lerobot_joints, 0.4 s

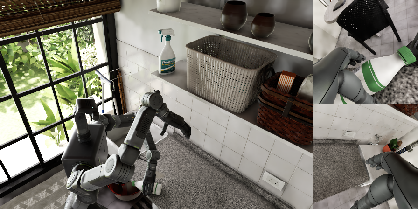R joints 134 20 -78 64 -90 106 -135, 465 -109 658, 0 0 -100, 100 0 0, 96, tips 15 -12 123, 21 106 124, 4 106 125, -13 107 122, -28 104 102. L joints 62 41 -94 107 90 -47 -47, 317 56 30, 0 0 -100, 23 97 0, 96, tips 15 12 123, 21 -104 125, 4 -106 126, -13 -106 122, -27 -101 104. Torso joints 391. Camera 391 -943 1412, -1 82 -58, 100 1 0
{"right_j1.pos": 134.1, "right_j2.pos": 19.6, "right_j3.pos": -77.7, "right_j4.pos": 63.7, "right_j5.pos": -90.4, "right_j6.pos": 106.1, "right_j7.pos": -135.2, "right_grip.pos": 100, "right_thumb_x.pos": 14.9, "right_thumb_y.pos": -11.9, "right_thumb_z.pos": 123.1, "right_index_x.pos": 21.1, "right_index_y.pos": 105.6, "right_index_z.pos": 124.2, "right_middle_x.pos": 3.9, "right_middle_y.pos": 106.2, "right_middle_z.pos": 125.3, "right_ring_x.pos": -12.6, "right_ring_y.pos": 106.7, "right_ring_z.pos": 121.6, "right_little_x.pos": -28.2, "right_little_y.pos": 104.3, "right_little_z.pos": 102.2, "left_j1.pos": 62.0, "left_j2.pos": 40.8, "left_j3.pos": -93.8, "left_j4.pos": 106.9, "left_j5.pos": 89.5, "left_j6.pos": -46.7, "left_j7.pos": -46.7, "left_grip.pos": 100, "left_thumb_x.pos": 14.9, "left_thumb_y.pos": 12.1, "left_thumb_z.pos": 123.0, "left_index_x.pos": 21.1, "left_index_y.pos": -103.7, "left_index_z.pos": 124.9, "left_middle_x.pos": 4.2, "left_middle_y.pos": -106.4, "left_middle_z.pos": 125.6, "left_ring_x.pos": -13.0, "left_ring_y.pos": -106.2, "left_ring_z.pos": 121.8, "left_little_x.pos": -27.2, "left_little_y.pos": -100.9, "left_little_z.pos": 104.1, "t1.pos": 391.0}

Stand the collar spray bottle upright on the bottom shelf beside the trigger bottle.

{"right_j1.pos": 134.1, "right_j2.pos": 19.7, "right_j3.pos": -77.7, "right_j4.pos": 63.8, "right_j5.pos": -90.4, "right_j6.pos": 106.1, "right_j7.pos": -135.1, "right_grip.pos": 100, "right_thumb_x.pos": 14.9, "right_thumb_y.pos": -11.9, "right_thumb_z.pos": 123.1, "right_index_x.pos": 21.1, "right_index_y.pos": 105.6, "right_index_z.pos": 124.3, "right_middle_x.pos": 3.9, "right_middle_y.pos": 106.2, "right_middle_z.pos": 125.3, "right_ring_x.pos": -12.6, "right_ring_y.pos": 106.7, "right_ring_z.pos": 121.6, "right_little_x.pos": -28.2, "right_little_y.pos": 104.3, "right_little_z.pos": 102.2, "left_j1.pos": 62.0, "left_j2.pos": 40.8, "left_j3.pos": -93.8, "left_j4.pos": 106.9, "left_j5.pos": 89.5, "left_j6.pos": -46.7, "left_j7.pos": -46.7, "left_grip.pos": 87, "left_thumb_x.pos": 15.1, "left_thumb_y.pos": 0.6, "left_thumb_z.pos": 124.6, "left_index_x.pos": 21.1, "left_index_y.pos": -98.9, "left_index_z.pos": 125.9, "left_middle_x.pos": 4.2, "left_middle_y.pos": -98.4, "left_middle_z.pos": 125.6, "left_ring_x.pos": -12.9, "left_ring_y.pos": -98.6, "left_ring_z.pos": 121.9, "left_little_x.pos": -27.2, "left_little_y.pos": -94.3, "left_little_z.pos": 107.0, "t1.pos": 391.0}
